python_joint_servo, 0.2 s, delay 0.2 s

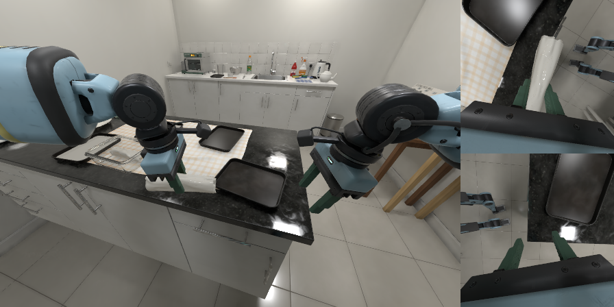R joints 151 51 -109 120 -69 73 -26, 442 -184 133, 10 21 -97, 99 0 10, 58. L joints 151 34 -110 109 112 -74 -22, 477 123 136, 10 -9 -99, -99 0 -10, 29. Torso joints 393. Base. Head 0 35. Camera 206 0 414, 82 0 -57, 0 -100 0
right.servo_j([2.632, 0.896, -1.898, 2.093, -1.201, 1.279, -0.454])
right.gripper.move(0.058)
left.servo_j([2.634, 0.593, -1.925, 1.896, 1.955, -1.299, -0.380])
left.gripper.move(0.029)
torso.move(0.393)
base.move(0.000, 0.000, 0.000)
head.move(0.001, 0.612)

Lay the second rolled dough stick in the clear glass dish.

right.servo_j([2.632, 0.897, -1.898, 2.093, -1.202, 1.279, -0.455])
left.servo_j([2.634, 0.592, -1.924, 1.895, 1.956, -1.300, -0.380])
left.gripper.move(0.026)
base.move(0.003, 0.012, -0.008)
